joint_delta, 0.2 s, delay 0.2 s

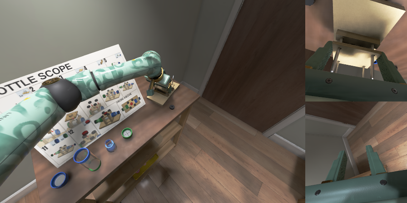R joints -20 51 65 129 89 -92 97, 417 -562 944, 74 -21 -64, -66 -41 -63, 38. L joints 93 9 -81 68 84 -78 53, 682 -22 818, 40 -25 -88, 51 86 -1, 85. Torso joints 190. Base. Head 3 48. Camera 214 4 1220, 67 3 -74, 5 -100 0

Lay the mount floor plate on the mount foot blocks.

R500500501500500500500500 L484496496488485516491515 B500500500
